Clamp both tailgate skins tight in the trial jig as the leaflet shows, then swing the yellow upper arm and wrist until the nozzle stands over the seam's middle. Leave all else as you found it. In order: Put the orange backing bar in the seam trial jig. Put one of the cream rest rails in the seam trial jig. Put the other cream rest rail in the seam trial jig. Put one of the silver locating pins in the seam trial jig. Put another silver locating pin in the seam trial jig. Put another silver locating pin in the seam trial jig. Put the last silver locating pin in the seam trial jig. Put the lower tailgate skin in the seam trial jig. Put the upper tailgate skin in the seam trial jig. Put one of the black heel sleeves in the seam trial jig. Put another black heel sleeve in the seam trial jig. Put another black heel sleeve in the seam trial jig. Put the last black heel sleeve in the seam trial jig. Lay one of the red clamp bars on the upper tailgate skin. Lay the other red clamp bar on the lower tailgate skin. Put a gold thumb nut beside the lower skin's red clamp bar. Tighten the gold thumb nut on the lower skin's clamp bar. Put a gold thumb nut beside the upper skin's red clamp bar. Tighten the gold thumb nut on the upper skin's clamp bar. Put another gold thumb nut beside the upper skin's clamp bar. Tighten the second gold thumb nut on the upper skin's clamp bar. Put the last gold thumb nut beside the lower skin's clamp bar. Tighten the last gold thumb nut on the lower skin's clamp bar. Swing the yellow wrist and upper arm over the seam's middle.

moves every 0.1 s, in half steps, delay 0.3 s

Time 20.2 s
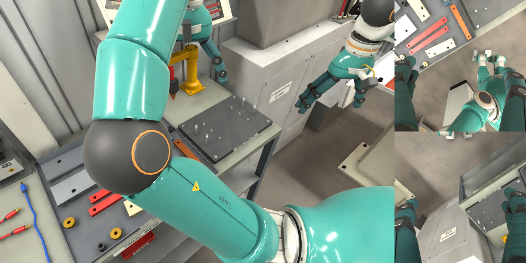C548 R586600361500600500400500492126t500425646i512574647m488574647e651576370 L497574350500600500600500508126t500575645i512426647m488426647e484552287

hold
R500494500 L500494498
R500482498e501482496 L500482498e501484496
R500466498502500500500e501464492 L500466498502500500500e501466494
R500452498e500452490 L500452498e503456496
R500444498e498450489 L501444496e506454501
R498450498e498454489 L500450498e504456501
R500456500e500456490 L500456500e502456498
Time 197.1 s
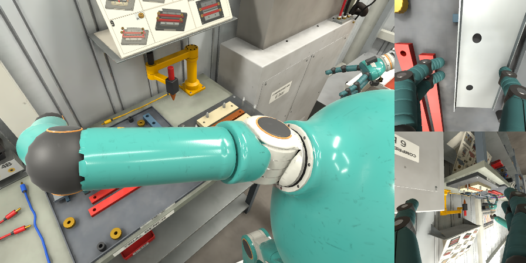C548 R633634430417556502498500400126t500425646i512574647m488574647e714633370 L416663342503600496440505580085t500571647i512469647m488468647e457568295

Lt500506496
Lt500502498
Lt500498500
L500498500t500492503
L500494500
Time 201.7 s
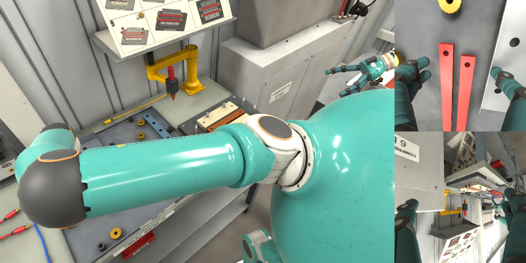C548 R633634430417556502498500400126t500425646i512574647m488574647e714633369 L427662329508599489438513577092t500556645i512446647m488446647e461567283

hold
L498500502
L495500503502500500500
L495498507
L492494511502500500500t500501500
L487494516504500501500
L484494522
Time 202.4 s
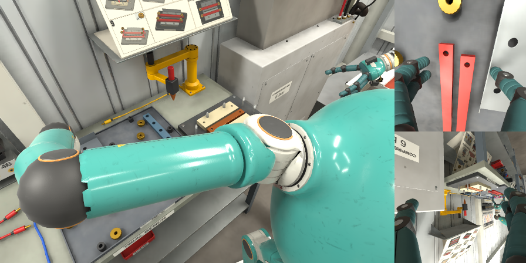C548 R633634430417556502498500400126t500425646i512574647m488574647e714633369 L426662329508599490438513577092t500555645i512446647m488446647e461567284

L479496529504500503500
L474498532504500503500
L471500536504500503500
L471500540504500503500
L471500538
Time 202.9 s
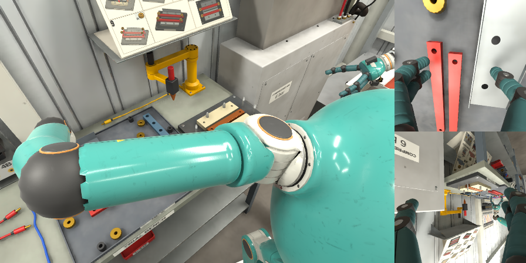C548 R633634430417556502498500400126t500425646i512574647m488574647e714633369 L421661336506600493438510578092t500556645i512446647m488446647e459568289

L476502532502500502500
L481504525
L489506516
L494508509
L495508505
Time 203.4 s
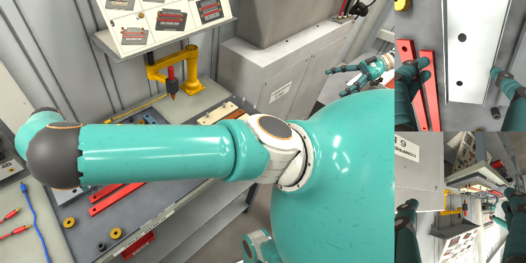C548 R633634430417556502498500400126t500425646i512574647m488574647e714633369 L414661345505600495438507578092t500556645i512446647m488446647e456569299

L497510504
L500512500
L500510500
L498510500
L498508500
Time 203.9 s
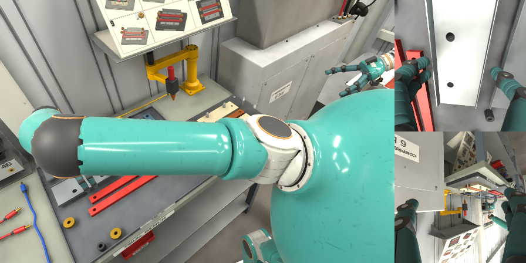C548 R633634430417556502498500400126t500425646i512574647m488574647e714633369 L413663347505600495438507578092t500556645i512446647m488446647e455569302

L500504500
L502502500
hold
L500500500
hold
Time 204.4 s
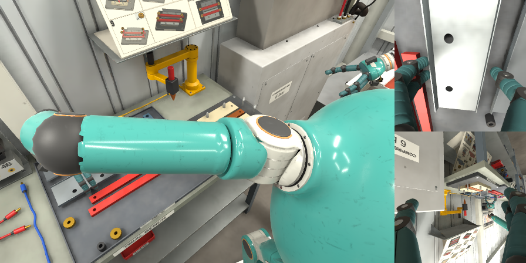C548 R633634430417556502498500400126t500425646i512574647m488574647e714633369 L413665347505600495438507578093t500556645i512446647m488446647e455570303

hold
hold
L502502498
L502504498
L501504496
L500502498
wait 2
Lt500495500i500504500m500504500
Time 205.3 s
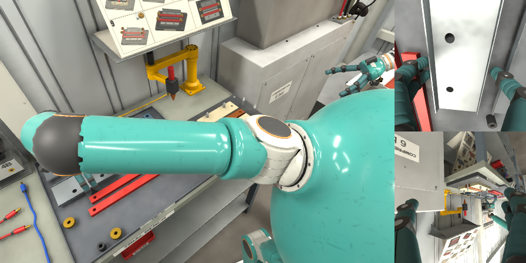C548 R633634430417556502498500400126t500425646i512574647m488574647e714633369 L413666346505600495438507578093t500556645i512446647m488446647e455570303

hold
Lt500495500m500504500
Li500504500m500504500
Lt500503500i500504500m500504500
Lm500499500
Lt500497500i500502500m500502500
Lt500489500i500506500m500507500
Lt500482500i500511500m500513500
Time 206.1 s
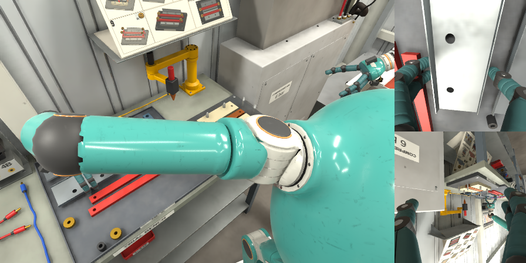C548 R633634430417556502498500400126t500425646i512574647m488574647e714633369 L413666346505600495438507578085t500553645i512451647m488451647e455570303

Lt500483500i500513500m500513500
Lt500482499i500515499m500515499
Lt500482499
L500498500
hold
L500498500
hold
L500496500
hold
L500496500
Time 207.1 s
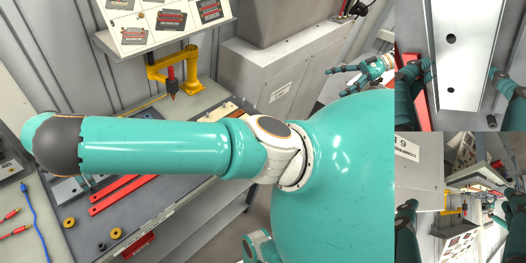C548 R633634430417556502498500400126t500425646i512574647m488574647e714633369 L413666346505600495438507578081t500551646i512453647m488453647e455570303

L502496500
L500492498
L500490498
L500492500
L500492502
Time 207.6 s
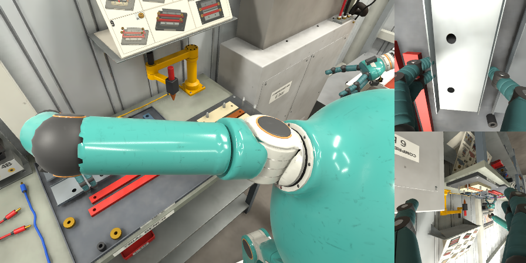C548 R633634430417556502498500400126t500425646i512574647m488574647e714633369 L413665346505600495438507578081t500551646i512453647m488453647e455569302

hold
hold
hold
hold
hold
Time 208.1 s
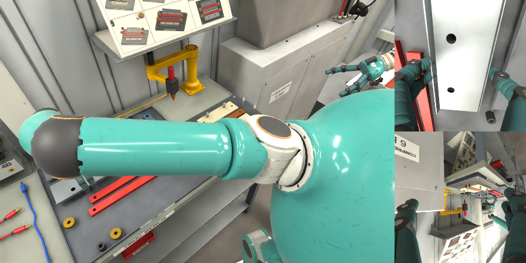C548 R633634430417556502498500400126t500425646i512574647m488574647e714633369 L413664346505600495438507578081t500551646i512453647m488453647e455569302

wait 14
L502496500
L502494500
L502494500
L502492500
L502490500
L504490501
L506488501
L510488502
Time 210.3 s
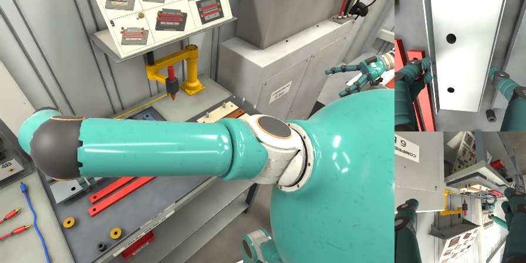C548 R633634430417556502498500400126t500425646i512574647m488574647e714633369 L414662346505600495438507578081t500551646i512453647m488453647e455569301

L512488502
L512488500
L514486500
L514486502
L514488502
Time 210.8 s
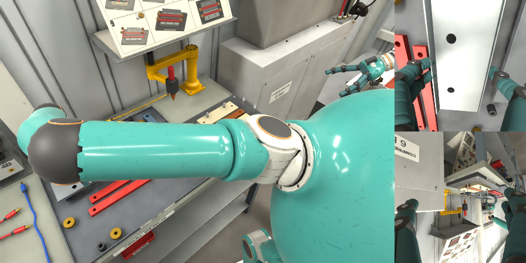C548 R633634430417556502498500400126t500425646i512574647m488574647e714633369 L416660347504600495438507578081t500551646i512453647m488453647e456568298

L514488502
L516486503
L518486503e505504483
L520488501
L524490504
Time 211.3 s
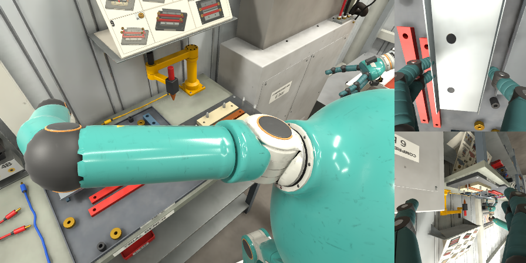C548 R633634430417556502498500400126t500425646i512574647m488574647e714633369 L420656347505600495438507578081t500551646i512453647m488453647e457567295

L527490507
L531492509500500500500
L531490511502500500500
L532492512
L533494510
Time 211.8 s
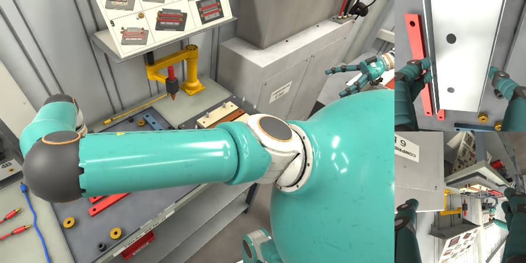C548 R633634430417556502498500400126t500425646i512574647m488574647e714633370 L427654349504600495438507578081t500551646i512453647m488453647e458568291

L533494510
L533494510
L535494510
L535492510
L535492510502498500500
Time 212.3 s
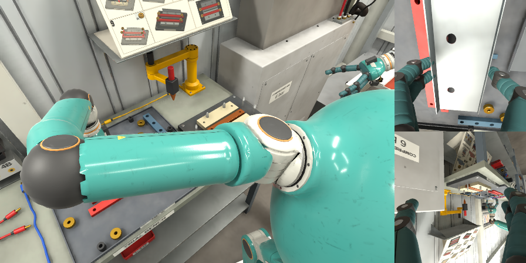C548 R633634430417556502498500400126t500425646i512574647m488574647e714633370 L435652352504600496438506578081t500551646i512453647m488453647e459567289

L534492512
L534490512
L534492512
L534492512e498506500
L535492510
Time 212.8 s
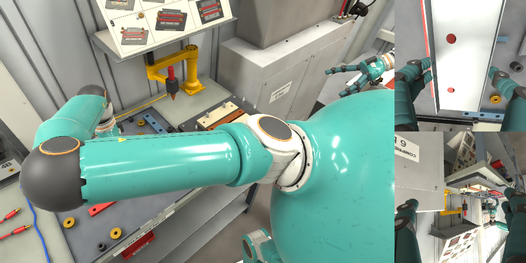C548 R633634430417556502498500400126t500425646i512574647m488574647e714633370 L445650355504600497437505577081t500551646i512453647m488453647e459567288

L535492510
L535492510500500500500
L532492512
L532494514
L534496516
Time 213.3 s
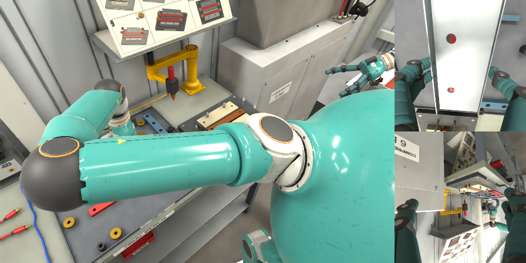C548 R633634430417556502498500400126t500425646i512574647m488574647e714633370 L454649358504600497437505577081t500551646i512453647m488453647e459567289

L536498516
L536498516
L533496518
L533496518
L534496516
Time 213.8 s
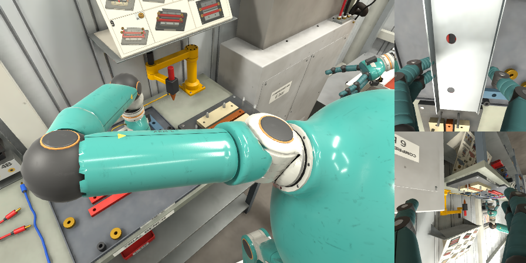C548 R633634430417556502498500400126t500425646i512574647m488574647e714633370 L463648362503600497437505577081t500551646i512453647m488453647e458567293

L534498516
L533498518
L535500520
L535500522502500500500
L535498520
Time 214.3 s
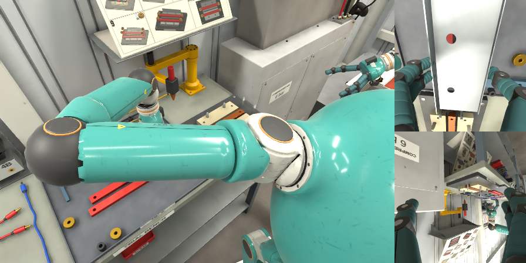C548 R633634430417556502498500400126t500425646i512574647m488574647e714633370 L472648367504600497437505577081t500551646i512453647m488453647e456567299

L535496518
L533496518
L533498520
L535498520
L535498518
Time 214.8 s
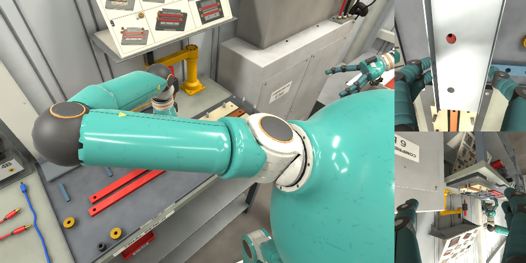C548 R633634430417556502498500400126t500425646i512574647m488574647e714633370 L482647372503600498437504577081t500551646i512453647m488453647e455567308

L533498518
L533500520e503494539
L533500518
L534498516
L532498514
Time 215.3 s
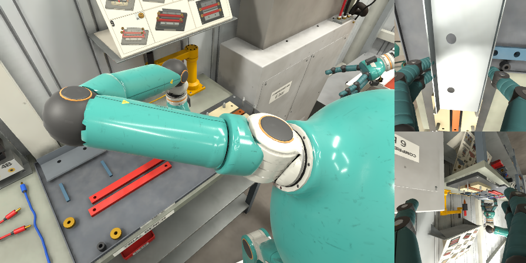C548 R633634430417556502498500400126t500425646i512574647m488574647e714633370 L491647378503600498437504577081t500551646i512453647m488453647e455566318

L532500514
L534498514
L534498512
L532498512
L532498512
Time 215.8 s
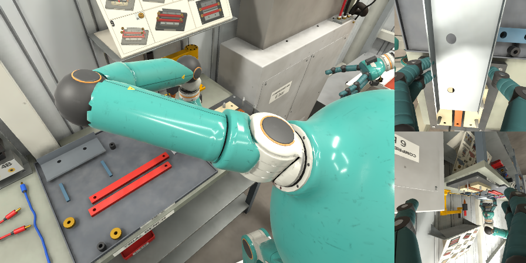C548 R633634430417556502498500400126t500425646i512574647m488574647e714633370 L500648382503600498437504577081t500551646i512453647m488453647e456566327

L534498514
L534500514
L534500514
L534500514
L532500514e516494537
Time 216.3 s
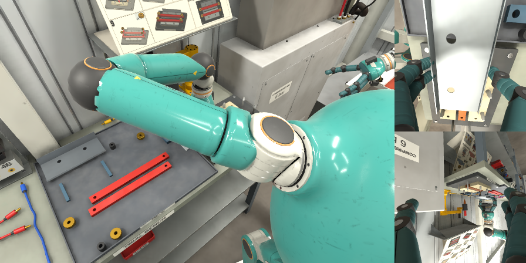C548 R633634430417556502498500400126t500425646i512574647m488574647e714633370 L509648386503600498437504577081t500551646i512453647m488453647e458566337

L532500512e516494535
L531498511e517498533
L529498511e515498529
L517496509
hold
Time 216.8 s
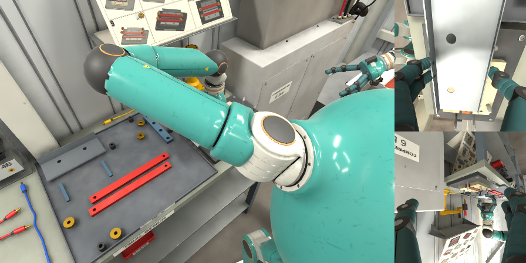C548 R633634430417556502498500400126t500425646i512574647m488574647e714633369 L518648390503600497437504577081t500551646i512453647m488453647e462565347

L500496500
hold
L502498500
L513498506
L526500513
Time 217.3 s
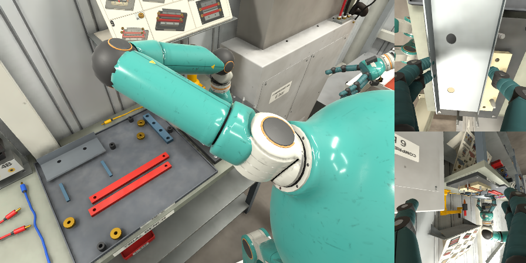C548 R633634430417556502498500400126t500425646i512574647m488574647e714633370 L521648391503600498437504577081t500551646i512453647m488453647e463565349

L532500514
L532500514
L531500511
L529500511
L523500510
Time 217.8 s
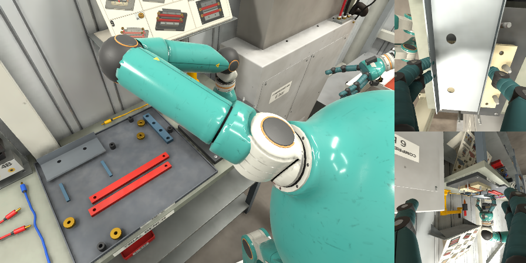C548 R633634430417556502498500400126t500425646i512574647m488574647e714633370 L527648394503600498437504577081t500551646i512453647m488453647e466565356

L519500509
L517502509
L515502509
L513502508
L513500508
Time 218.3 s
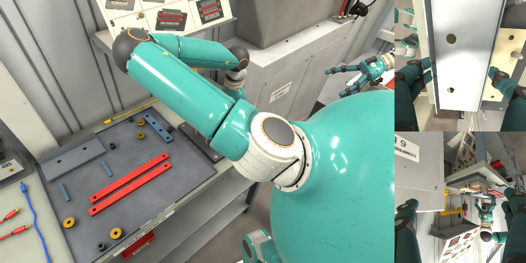C548 R633634430417556502498500400126t500425646i512574647m488574647e714633370 L533649397503600498437504577080t500551646i512453647m488453647e470566362

L511500508
L511502508
L509504506
L506506503
L504506503
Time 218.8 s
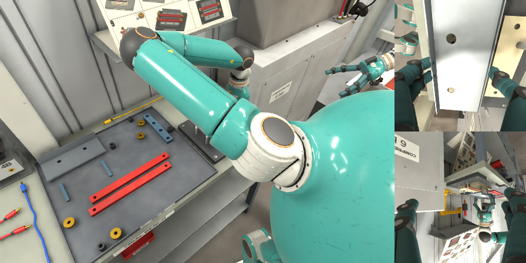C548 R633634430417556502498500400126t500425646i512574647m488574647e714633370 L536649399503600498437504577080t500551646i512453647m488453647e473566366

L504508503
L504508503
L502506500
L500502500
hold
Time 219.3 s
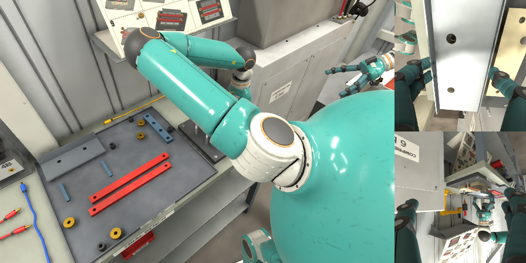C548 R633634430417556502498500400126t500425646i512574647m488574647e714633370 L538652400503600498437504577080t500551646i512453647m488453647e474568368

hold
L500500500
L498502500
L498504500
L498504500
L500504500
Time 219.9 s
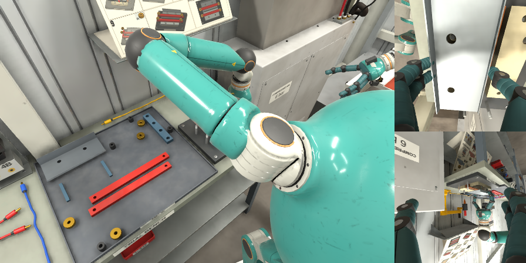C548 R633634430417556502498500400126t500425646i512574647m488574647e714633370 L538653400503600498437504577080t500551646i512453647m488453647e474568368

L502504500
L500504502
L500504502
L498504500
L500504498
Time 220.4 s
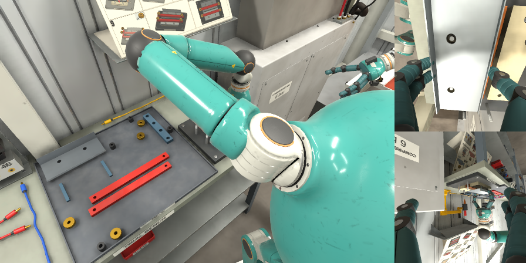C548 R633634430417556502498500400126t500425646i512574647m488574647e714633370 L538654400503600498437504577080t500551646i512453647m488453647e474569368

L500504500
L502504500
hold
L500500500
hold
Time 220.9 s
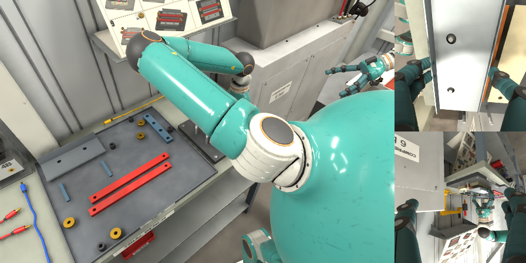C548 R633634430417556502498500400126t500425646i512574647m488574647e714633370 L538656400503600498437504577080t500551646i512453647m488453647e474570368

hold
L500500500e504494501
L500502500
L500504500
hold
L500500500
L500500498
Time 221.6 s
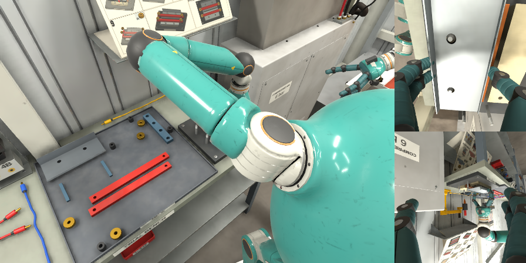C548 R633634430417556502498500400126t500425646i512574647m488574647e714633369 L538657400503600498437504577080t500551646i512453647m488453647e475570369

L500502498
L500502500
hold
L500500500
hold
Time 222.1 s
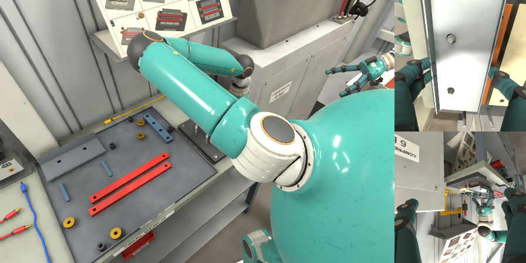C548 R633634430417556502498500400126t500425646i512574647m488574647e714633369 L538658400503600498437504577080t500551646i512453647m488453647e475570369

hold
Lt500486499i500510500m500510500
Lt500495500i500503500m500503500
Lt500501500i500499500m500499500
L500500500t500502500i500498500m500498500
Lt500503500i500497500m500497500
Lt500505500i500496500m500496500
L500500500t500504500i500494500m500494500
Lt500502500
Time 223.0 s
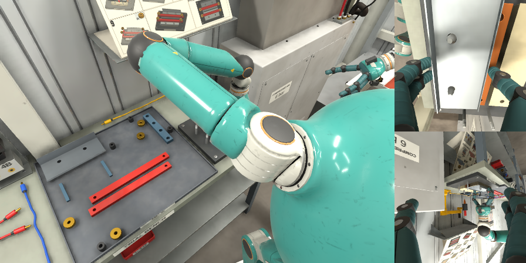C548 R633634430417556502498500400126t500425646i512574647m488574647e714633369 L538658400503600498437504577084t500552646i512451647m488451647e475570369

Li500497500m500497500
Lt500499500
hold
hold
hold
L500496500t500503500i500497500m500497500
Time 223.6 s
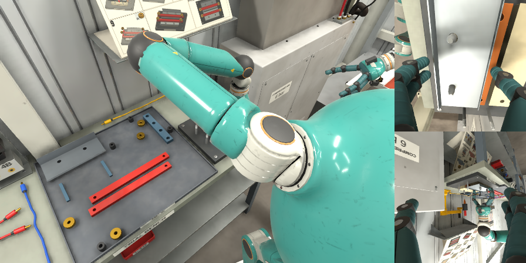C548 R633634430417556502498500400126t500425646i512574647m488574647e714633369 L538658400503600498437504577093t500555646i512446647m488446647e475570369

L500492500
L500486500
L500482500
L500476500
L500474500
L494474497
L483478491
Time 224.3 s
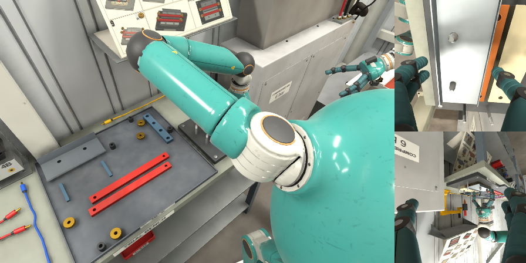C548 R633634430417556502498500400126t500425646i512574647m488574647e714633369 L538654400503600498437504577098t500558646i512443647m488443647e474568368

L469486482500500502500
L455492476
L444494470
L437496465e463492435
L435498464500500502500
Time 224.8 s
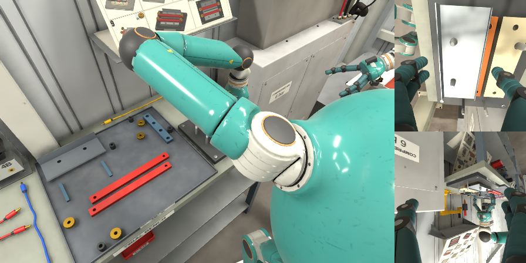C548 R633634430417556502498500400126t500425646i512574647m488574647e714633369 L533649397503600498437503577098t500558646i512443647m488443647e469566361

L438500469502500502500
L438502471
L436502469500500502500
L436500469500500502500
L438498469
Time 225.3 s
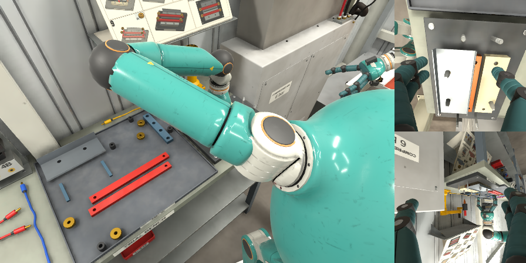C548 R633634430417556502498500400126t500425646i512574647m488574647e714633370 L514648387502600499437502577098t500558646i512443647m488443647e460565342

L436496471502500502500
L434496472
L432496470
L432498470500500502500
L434500472
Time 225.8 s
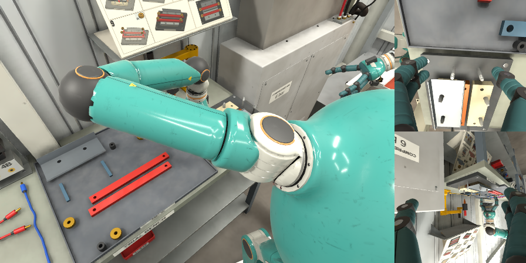C548 R633634430417556502498500400126t500425646i512574647m488574647e714633370 L499648380501600500437501578098t500558646i512443647m488443647e455566321

L434502472
L436502473
L436502473
L434500472
L431500474e508506457
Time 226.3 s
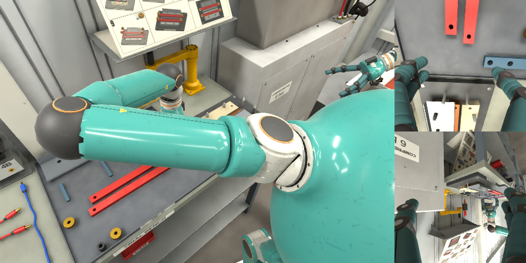C548 R633634430417556502498500400126t500425646i512574647m488574647e714633370 L480648371500600500437500578098t500558646i512443647m488443647e456566303

L431502474
L436502473
L436502469
L438502471
L435504475
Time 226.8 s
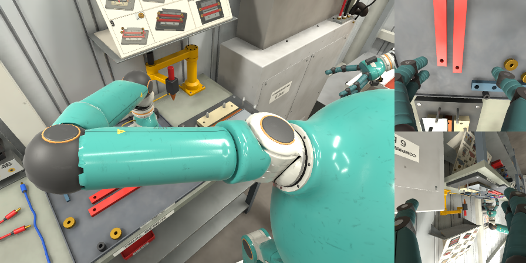C548 R633634430417556502498500400126t500425646i512574647m488574647e714633370 L462648364500600500437500578098t500558646i512443647m488443647e458567292

L435504479
L435504489
L437506499
L439508510
L440508516
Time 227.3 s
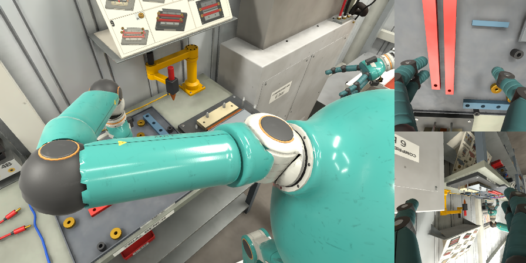C548 R633634430417556502498500400126t500425646i512574647m488574647e714633370 L444649356500600500437500578098t500558646i512443647m488443647e460567288

L443508514
L443508512
L443508512
L443508510
L441506512
